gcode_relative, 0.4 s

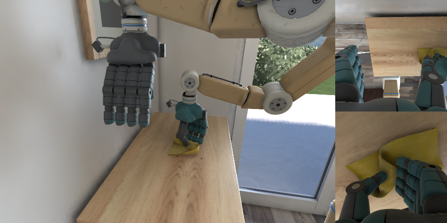R 569 -287 984, -2 -4 -100, -43 -90 5, 22, tips 0 -24 179, 43 24 183, 14 24 183, -14 24 183, -43 24 183. L 685 -5 1245, 0 0 -100, 0 -100 0, 156, tips 0 97 180, 43 -93 183, 14 -93 183, -14 -93 183, -43 -93 183. Camera 506 472 1423, 19 -91 -38, -98 -20 0

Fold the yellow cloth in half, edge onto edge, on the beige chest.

T1 G91 G1 X3.2 Y4.8 Z-1.1 A0.0 B0.0 C0.0 S0.0
T1 M100 (thumb) 0.0 8.1 -3.4
T1 M100 (index) 0.0 -7.2 -1.4
T1 M100 (middle) 0.0 -7.2 -1.4
T1 M100 (ring) 0.0 -7.2 -1.4
T1 M100 (little) 0.0 -7.2 -1.4
T2 G91 G1 X0.6 Y-0.2 Z-0.2
